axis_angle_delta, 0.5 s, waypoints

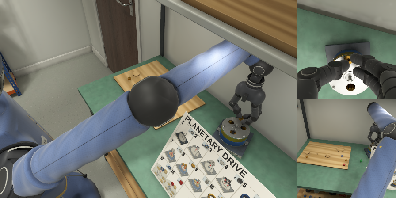R 927 -398 117, 1 0 -100, 26 -97 0, 3, tips 0 -5 174, 15 16 176, -15 24 178. Base. Camera 293 -747 844, 34 62 -71, 87 -49 -2

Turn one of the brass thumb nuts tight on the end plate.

position: 0.2 0.3 -0.2; rotation: 0.00 0.01 -1.00 36.7; gripper: 0.0; thumb: 0.0 1.1 -0.5; index: 0.0 -0.9 -0.4; middle: 0.0 0.0 0.0
base: 0.0 0.0 0.0
